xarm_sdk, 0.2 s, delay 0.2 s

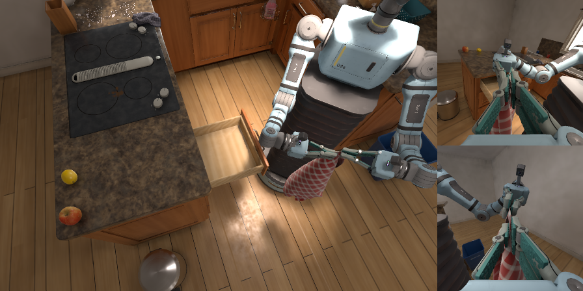R 421 42 1173, -19 98 -5, 98 19 -5, 4. L 416 85 1205, 3 -98 -17, -97 -7 24, 3. Camera 923 -159 1970, -39 -20 -90, -45 89 0
right.set_servo_cartesian([421.0, 42.4, 1173.2, -134.3, -86.0, 55.4])
right.set_gripper_position(25)
left.set_servo_cartesian([415.7, 85.3, 1205.2, 125.6, -72.8, -32.5])
left.set_gripper_position(20)

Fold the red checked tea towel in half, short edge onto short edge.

right.set_servo_cartesian([420.9, 42.0, 1172.8, -134.3, -86.0, 55.5])
right.set_gripper_position(37)
left.set_servo_cartesian([415.8, 85.5, 1205.6, 125.0, -72.8, -31.9])
left.set_gripper_position(2)
